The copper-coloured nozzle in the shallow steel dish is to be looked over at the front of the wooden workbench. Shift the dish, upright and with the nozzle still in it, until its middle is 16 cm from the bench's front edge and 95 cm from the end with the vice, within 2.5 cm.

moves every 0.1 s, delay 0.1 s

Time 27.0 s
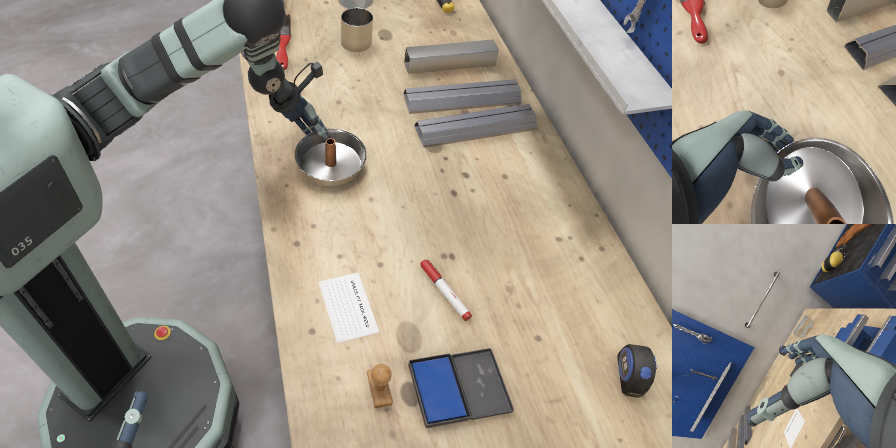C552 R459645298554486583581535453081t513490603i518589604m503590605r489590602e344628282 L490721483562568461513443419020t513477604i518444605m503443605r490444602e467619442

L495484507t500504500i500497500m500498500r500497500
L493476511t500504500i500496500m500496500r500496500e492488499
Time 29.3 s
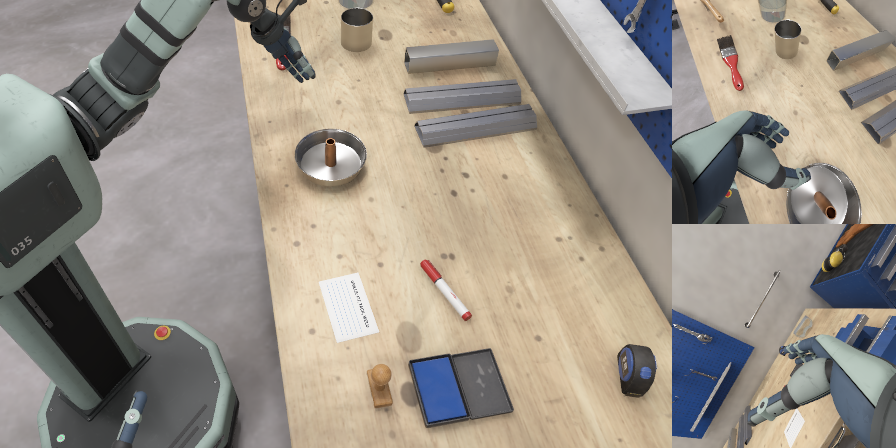C552 R459645298554486583581535453081t513490603i518589604m503590605r489590602e344628282 L484690496562568461513443419051t512493604i518428605m503428605r489428602e452602442

hold
hold
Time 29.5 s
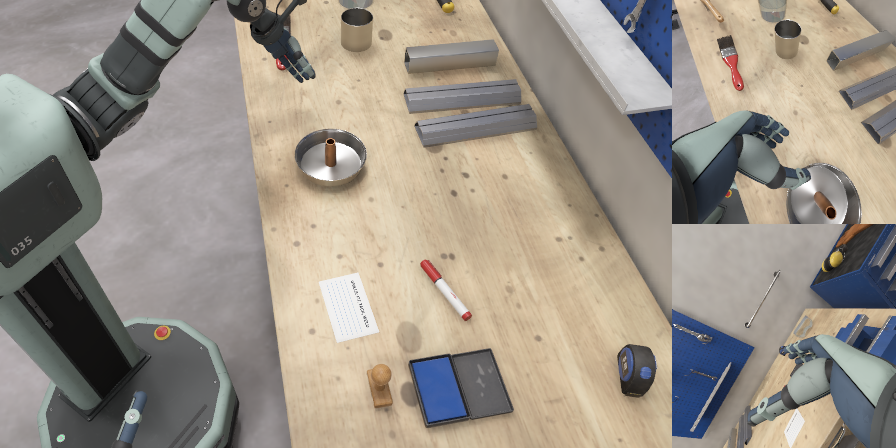C552 R459645298554486583581535453081t513490603i518589604m503590605r489590602e344628282 L484690496562568461513443419051t512493604i518428605m503428605r489428602e452602442

hold
hold
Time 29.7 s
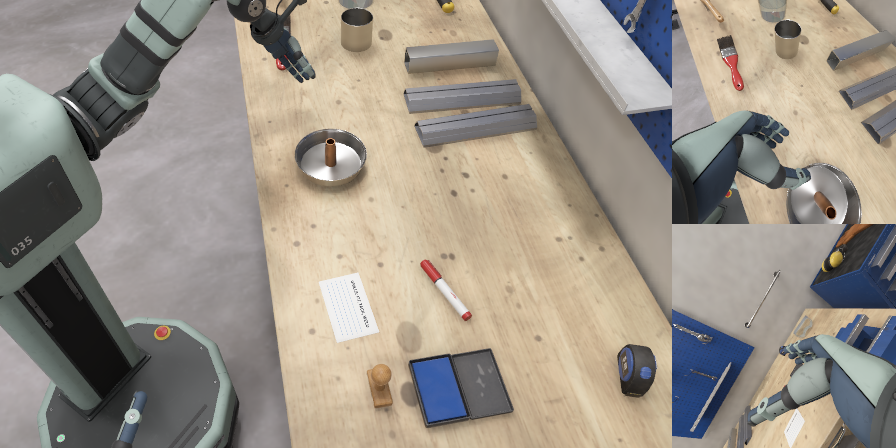C552 R459645298554486583581535453081t513490603i518589604m503590605r489590602e344628282 L484690496562568461513443419051t512493604i518428605m503428605r489428602e452602442

done
